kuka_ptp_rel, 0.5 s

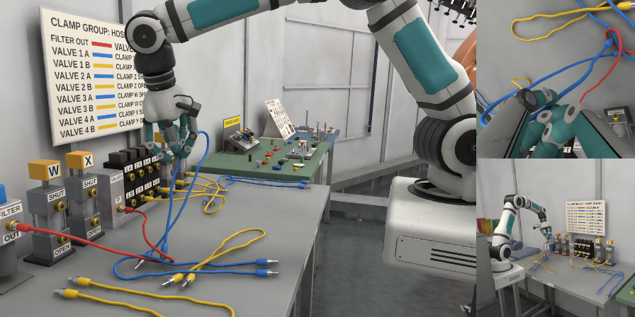R joints -25 27 83 -17 81 16, 590 164 238, -2 -34 -94, 97 20 -10, 14, tips 0 -9 147, -20 7 93, 15 22 147, -6 8 147, 12 4 124. Torso joints 670. Base. Camera 159 806 393, 40 -89 -22, -91 -41 1

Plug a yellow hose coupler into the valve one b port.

PTP_REL {A1 0.93, A2 -0.84, A3 0.57, A4 0.82, A5 -0.28, A6 -1.19}
GRIP(0.0)
